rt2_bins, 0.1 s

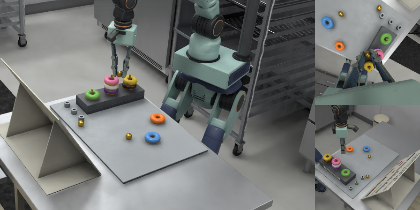R 495 -93 176, 1 0 -100, 42 -91 0, 22. Base. Camera 1871 941 1098, -72 -45 -52, -57 81 9

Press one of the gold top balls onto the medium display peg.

0 114 125 129 128 128 128 255 128 128 128
